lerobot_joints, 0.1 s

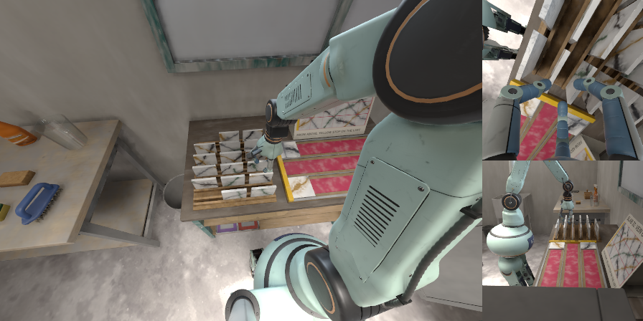R joints -9 14 126 7 38 3, 366 77 156, -4 8 -100, 100 1 -4, 41, tips 0 -29 147, 25 14 146, -25 14 146. Torso joints 322. Base. Head -6 57. Camera 37 203 710, 54 -5 -84, -10 -100 0
{"j1.pos": -8.6, "j2.pos": 14.3, "j3.pos": 125.9, "j4.pos": 7.1, "j5.pos": 37.9, "j6.pos": 2.7, "grip.pos": 29, "thumb_x.pos": 0.0, "thumb_y.pos": -28.7, "thumb_z.pos": 146.6, "index_x.pos": 24.8, "index_y.pos": 13.9, "index_z.pos": 146.3, "middle_x.pos": -24.7, "middle_y.pos": 14.1, "middle_z.pos": 146.3, "t1.pos": 322.0, "forward.pos": 0.0, "left.pos": 0.0, "turn_left.pos": 0.0, "pan.pos": -5.7, "tilt.pos": 57.4}

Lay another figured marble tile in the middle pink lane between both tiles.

{"j1.pos": -19.2, "j2.pos": 11.5, "j3.pos": 130.1, "j4.pos": 3.2, "j5.pos": 35.4, "j6.pos": 16.1, "grip.pos": 29, "thumb_x.pos": 0.0, "thumb_y.pos": -28.7, "thumb_z.pos": 146.6, "index_x.pos": 24.9, "index_y.pos": 13.9, "index_z.pos": 146.4, "middle_x.pos": -25.0, "middle_y.pos": 14.2, "middle_z.pos": 146.4, "t1.pos": 322.0, "forward.pos": 0.0, "left.pos": 0.1, "turn_left.pos": 0.0, "pan.pos": -5.5, "tilt.pos": 57.4}
